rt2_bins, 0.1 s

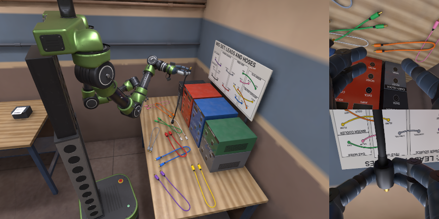R 666 -45 623, 95 -25 -20, 25 97 0, 19, tips 0 -18 145, 12 18 146, -12 18 146. L 489 300 272, 47 0 -88, 0 100 0, 45, tips 0 32 146, 12 -31 146, -12 -31 146. Base. Camera 28 -953 1061, 39 73 -56, 90 -44 4

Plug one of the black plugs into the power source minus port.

0 128 129 131 128 125 128 247 128 128 128 128 128 128 128 128 128 128 128 128 128 128 128 163 128 128 128 128 128 128 128 128 128 128 128 128
